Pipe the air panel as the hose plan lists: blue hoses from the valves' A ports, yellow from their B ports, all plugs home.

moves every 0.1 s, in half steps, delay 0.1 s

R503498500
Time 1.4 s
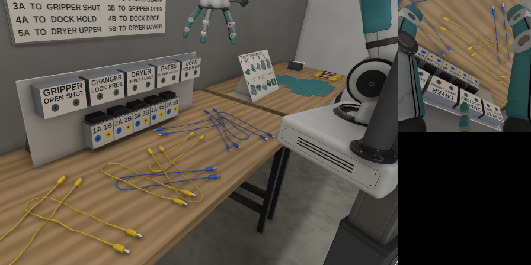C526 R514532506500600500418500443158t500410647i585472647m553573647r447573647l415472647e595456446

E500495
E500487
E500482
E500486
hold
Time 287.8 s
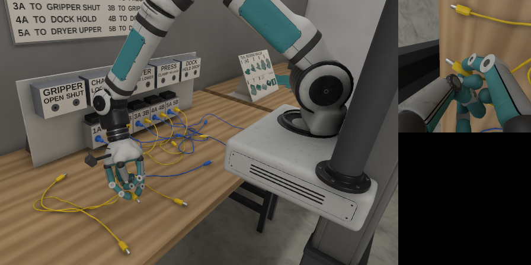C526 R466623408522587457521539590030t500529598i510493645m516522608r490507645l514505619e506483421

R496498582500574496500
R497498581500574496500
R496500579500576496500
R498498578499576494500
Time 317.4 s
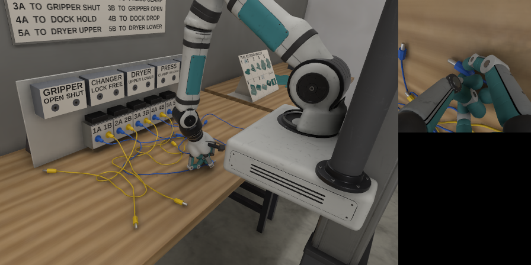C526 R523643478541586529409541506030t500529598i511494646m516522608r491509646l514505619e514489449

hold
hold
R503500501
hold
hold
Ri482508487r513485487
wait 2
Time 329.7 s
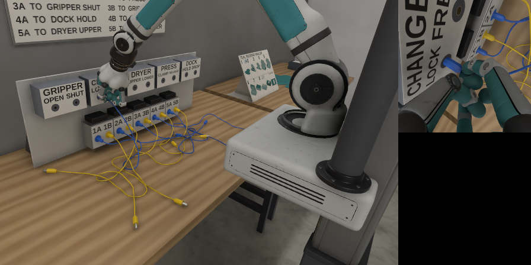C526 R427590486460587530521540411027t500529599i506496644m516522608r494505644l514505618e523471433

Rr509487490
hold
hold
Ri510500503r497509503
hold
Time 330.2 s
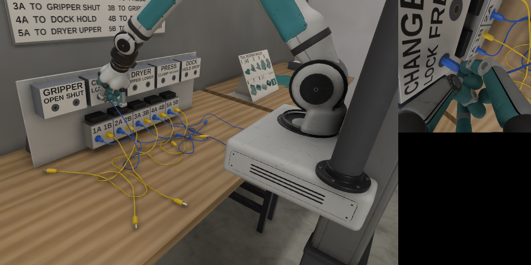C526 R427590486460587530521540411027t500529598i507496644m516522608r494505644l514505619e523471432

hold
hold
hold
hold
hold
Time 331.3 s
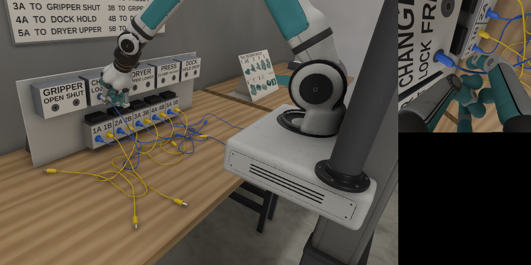C526 R433588482460586530521541411032t500529599i516495647m516522608r491513647l514505619e529466428

R554496442506484499500
R528512446507480500500
R510522450507478500500
R489530455504478502500
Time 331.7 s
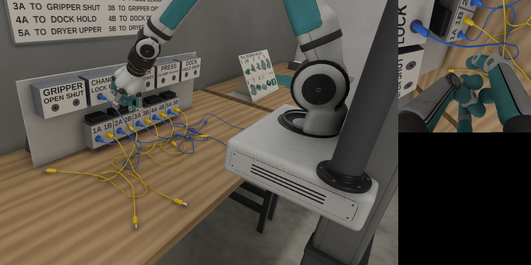C526 R442589469457585530532545417032t500529599i516495647m516522608r491513647l514505618e534462423

R469540460501478502500
R457546467501476502500
R453546468499476503500
R452546466498476504500
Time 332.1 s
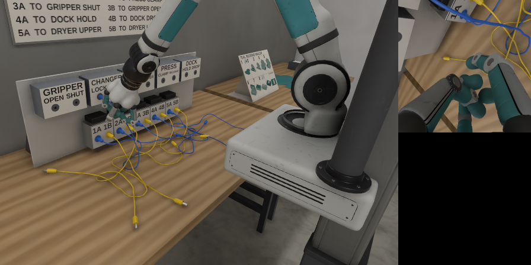C526 R434598460451584523546547425032t500529599i516495647m516522608r491513647l514505619e525467425

R455542469495478503500
R464534475496482500500
R469526479496484500500
R473524482495486499500
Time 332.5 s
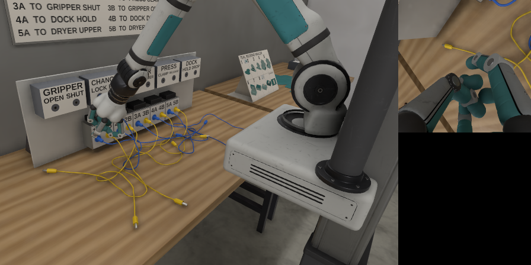C526 R423608453447584512557546432032t500528599i516495647m516522608r491513647l514505618e516475426

R473526482496486498500
R459536478495482496500
R440552471495476496500
R431568479497478495500
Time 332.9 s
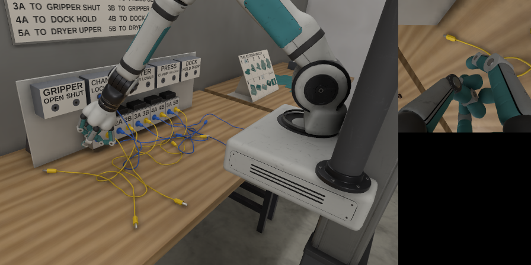C526 R414617447448586502568542439032t500529598i516495647m516522608r491513647l514505619e507484428

R431570497500482496500
R443558513
R459542520501496502500
R477522516
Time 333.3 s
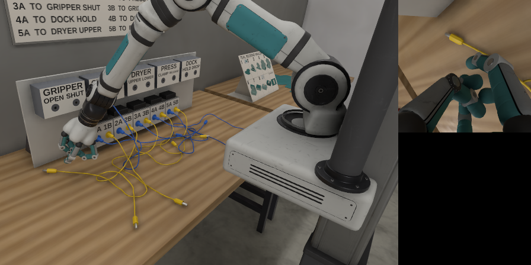C526 R401631448451587497574540445032t500529599i516495647m516522608r491513647l514505618e497501430

R493506509
hold
hold
hold
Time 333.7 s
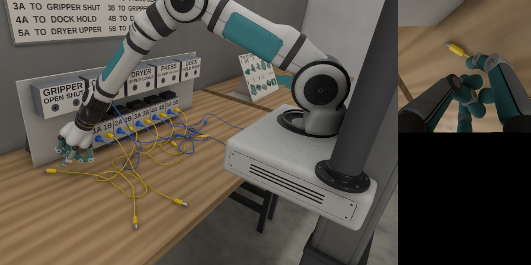C526 R399632449450587497573540446032t500529598i516495647m516522608r491513647l514505619e497502431

hold
hold
R501496502
hold
R503496501
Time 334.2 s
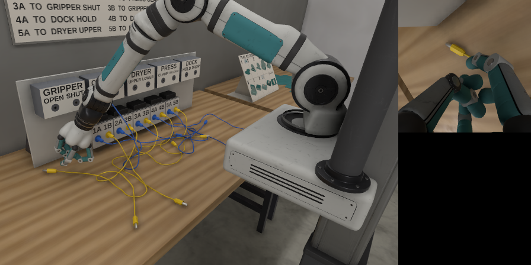C526 R399632450450587497573541446032t500529599i516495647m516522608r491513647l514505618e497502431

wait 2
R492506498
R478514499
R471520499
R468520498
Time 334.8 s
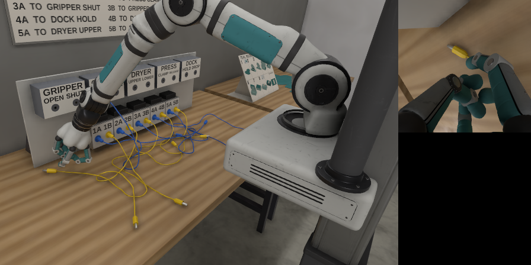C526 R395635449450587497573540445032t500529599i516495647m516522608r491513647l514505619e494507431

R473520498
R480518498498500501500
R488518500
R493516500
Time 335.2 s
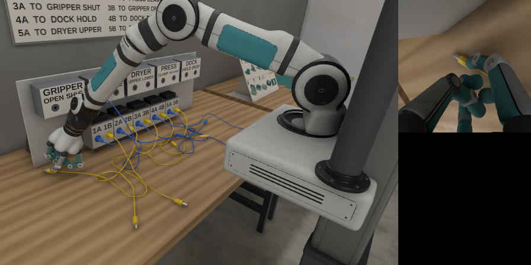C526 R390639449450587497574540445032t500528599i516495647m516522608r491513647l514505618e492515431

R497516499
R500514500
hold
R503502501
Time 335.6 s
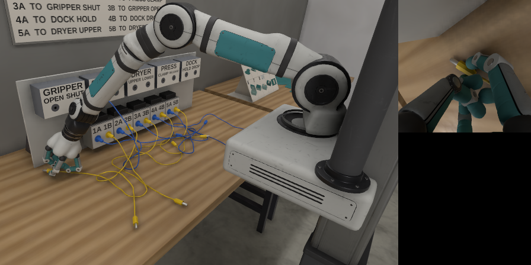C526 R388643449450587497573540445032t500529598i515495646m516522608r491512647l514505619e491518431

hold
Ri502500501r500502500
Ri490503498r507492498
Ri484506491r511486491
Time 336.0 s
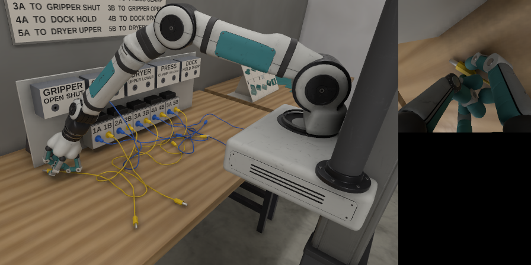C526 R388643449450587497573540445032t500529599i514495646m516522608r490512646l514505618e491518431

Ri486506492
Ri488507492r510490491
Rr511492492
hold
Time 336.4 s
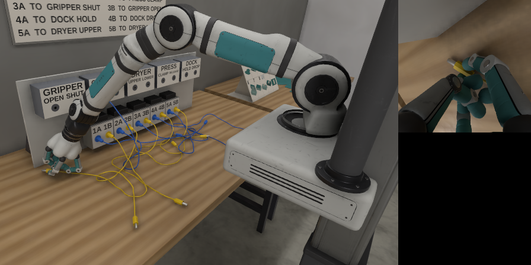C526 R388643449450587497573540445030t500529598i511494646m516522608r491508646l514505619e491518431

hold
Ri489508493
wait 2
Ri482508487r513486487
Ri482509487r514485487
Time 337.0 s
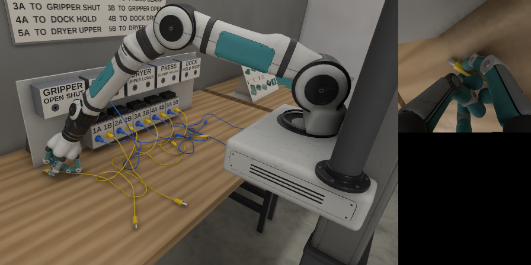C526 R388643449450587497573540445030t500528599i511494646m516522608r491508646l514505618e491518431

hold
Rr514487488
hold
hold
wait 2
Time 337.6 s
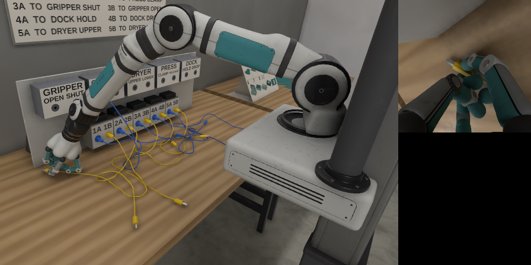C526 R388643449450587497573540445029t500529599i510493645m516522608r490507645l514505618e491518431

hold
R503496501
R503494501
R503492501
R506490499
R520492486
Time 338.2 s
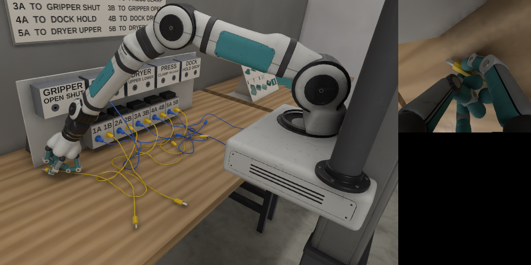C526 R388642449450587497573540445029t500529598i510493645m516522608r490507645l514505619e491517431

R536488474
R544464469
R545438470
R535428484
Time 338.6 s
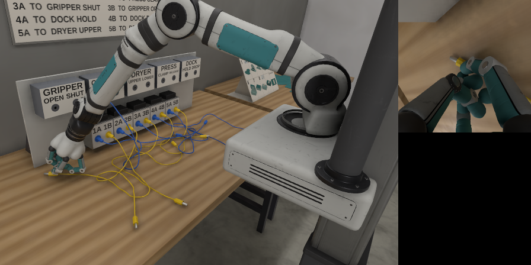C526 R395637443450586497573541445025t500529599i504496642m516522608r495503642l514505619e495505428

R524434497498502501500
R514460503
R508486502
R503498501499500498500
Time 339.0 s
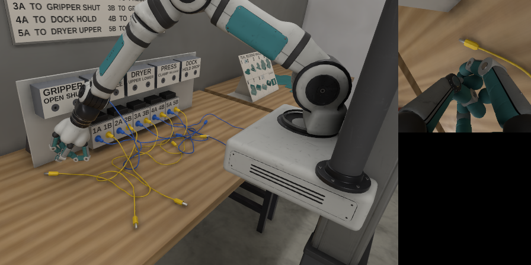C526 R399626442449586497572541444025t500529598i504496642m516522608r495503642l514505619e499497427

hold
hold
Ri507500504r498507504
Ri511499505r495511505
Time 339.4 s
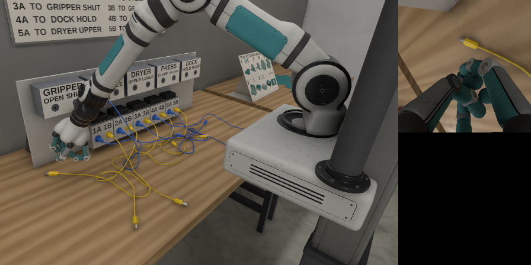C526 R399626442450587497573540444025t500529599i504496642m516522608r495503642l514505619e498497427

hold
hold
Ri503499501r499502501
hold
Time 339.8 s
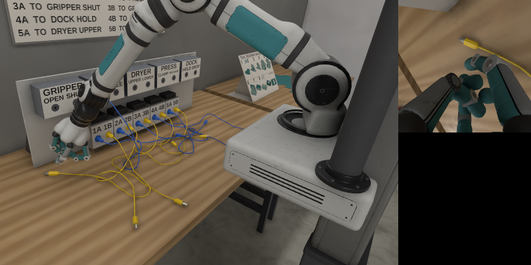C526 R399626442450587497573540444032t500529599i514495646m516522608r490513647l514505618e498497427

hold
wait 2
R519484489
R536470478500498500500
R549472484502488499500
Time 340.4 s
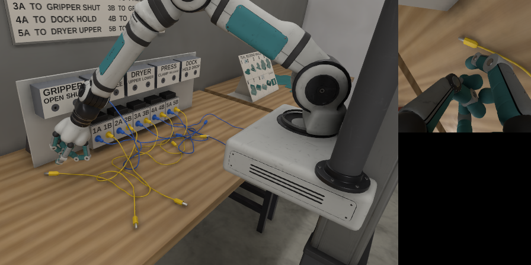C526 R402624441450587497573540444032t500529599i515495647m516522608r491513647l514505619e501492426

R548488499501478497500
R513522525499478498500
R473550544501484502500
R464552541
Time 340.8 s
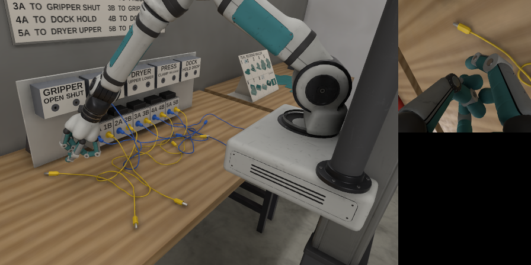C526 R407625443452587490580540455032t500529598i515495647m516522608r491513647l514505619e500496430

R472534526
R487514513
hold
hold
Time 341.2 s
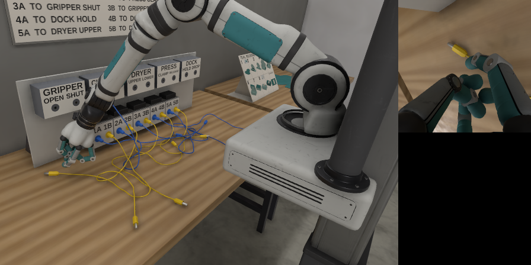C526 R401632448452587490581540457032t500529599i515495647m516522608r491513647l514505619e497502433

R488506496498502501500
R473518493498506501500
R467526492500508500500
R467526492501508502500
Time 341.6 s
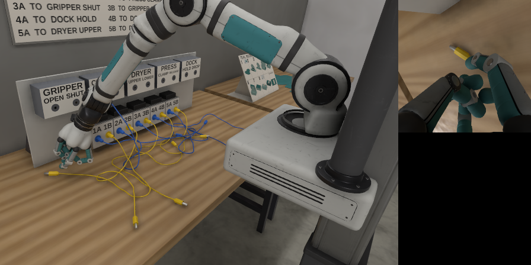C526 R396636447451587491579540454032t500529599i515495647m516522608r491513647l514505619e494508432

R477526493501506502500
R489522497500504500500
R496520500
R497516499
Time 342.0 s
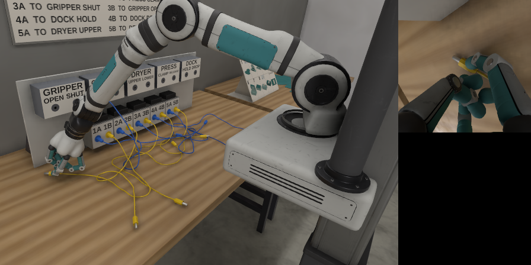C526 R392641446451587493578540451032t500529599i515495647m516522608r491513647l514505619e492515431

R500510500
Ri501500500
Ri502500501r500502500
Ri503501501r500503501
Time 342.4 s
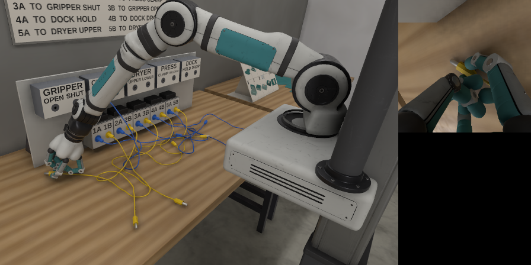C526 R391643446451587493577540451032t500529598i514495646m516522608r490512646l514505619e492516431

Ri491504498r507493498
Ri484506491r511487491
hold
Ri487507491r510490492
Ri489509492r511492493
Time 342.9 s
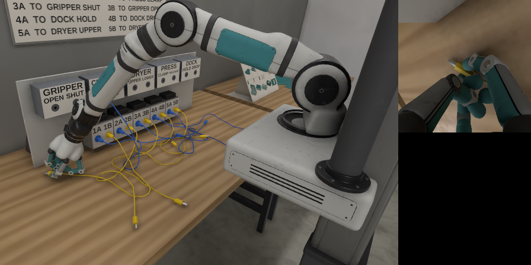C526 R391643446451587493578540451030t500529599i510494646m516522608r491508646l514505619e491516431

hold
hold
Ri489508493
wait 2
Ri482508487r513485487
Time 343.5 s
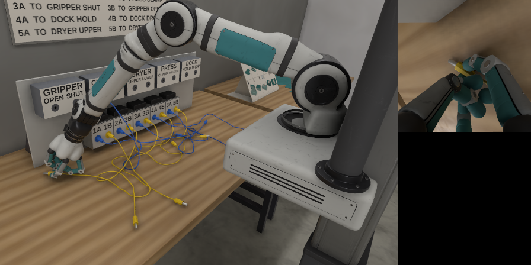C526 R391643446451587493578540451030t500529598i511495646m516522608r491509646l514505619e492516431

hold
hold
Rr514487488
Ri484510488r515488488
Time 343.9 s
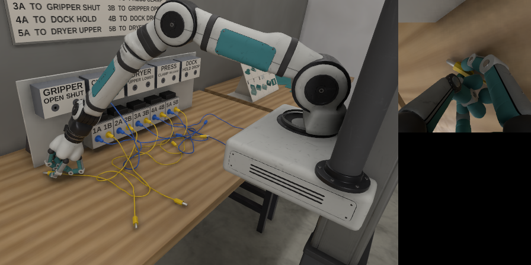C526 R391643446451587493578540451030t500529599i509493645m516522608r490507645l514505618e491516431

hold
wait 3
R503496501
R503494501
R503492501
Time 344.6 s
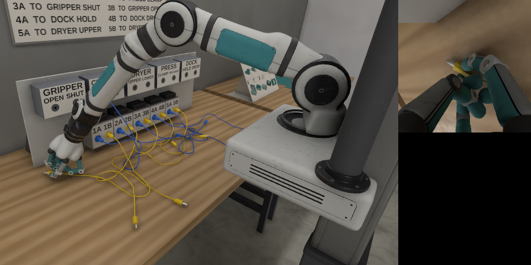C526 R391643446451587493578540451030t500529598i509493645m516522608r490507645l514505619e492516431

R505490497
R520490486
R537488476
R544466469
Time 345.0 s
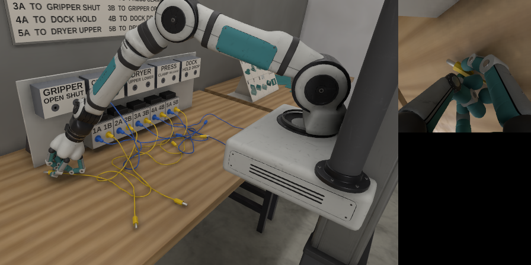C526 R395641443451587493577540451030t500529599i509493645m516522608r490507645l514505618e493511429

R544438471
R536426483500502500500
R526432496498502501500
R513460502
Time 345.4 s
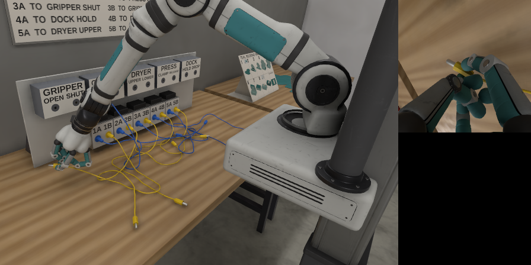C526 R402627439450586493577541450030t500529598i509493645m516522608r490507645l514505619e499496426

hold
R503498501
hold
hold
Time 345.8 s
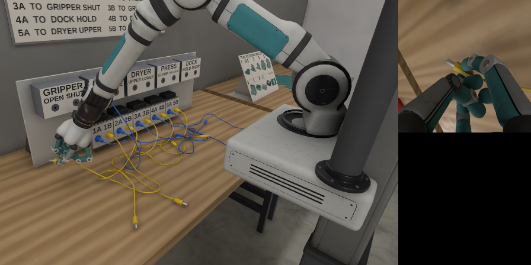C526 R402626439450586493577540450030t500529599i509493645m516522608r490507645l514505618e499495427

hold
hold
R505498501
hold
R503498501
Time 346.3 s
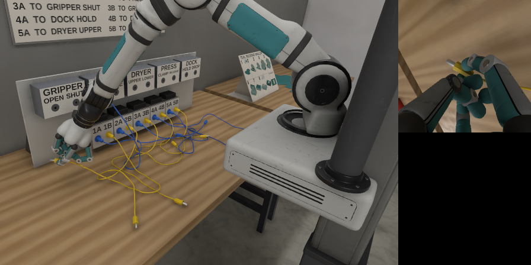C526 R402626439450586493577540450030t500529598i509493645m516522608r490507645l514505619e499495427

hold
hold
R528474504497506499500
R556450511495510496500
R578444516492512495500
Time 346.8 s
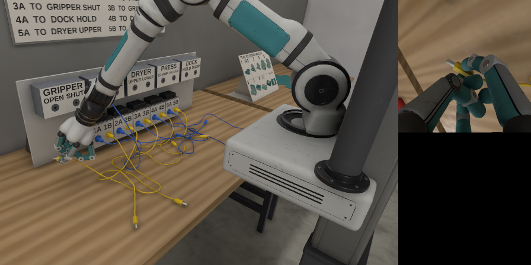C526 R408621440451587493575539446030t500529599i509493645m516522608r490507645l514505618e503489427

R592450517490516492500
R596454519488518491500
R597454521489520493500
R595454529490524495500
